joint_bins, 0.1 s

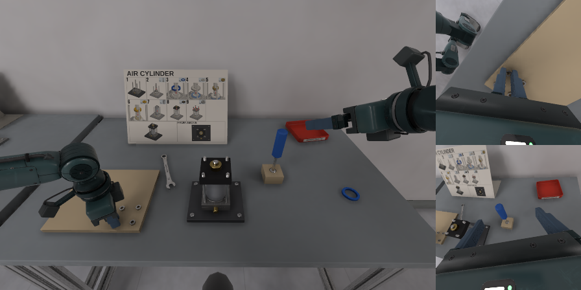R joints 98 80 -84 130 69 -54 -141, 483 -257 280, 77 28 -57, 34 -94 0, 110. L joints 90 63 -107 117 82 -75 -5, 389 272 32, 0 0 -100, 87 49 0, 12. Torso joints 356. Base. Head 0 38. Camera 116 0 496, 79 0 -62, 0 -100 0

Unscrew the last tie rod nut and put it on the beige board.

128 128 128 128 128 128 128 255 128 128 128 128 128 128 128 63 128 128 128 128 128 128
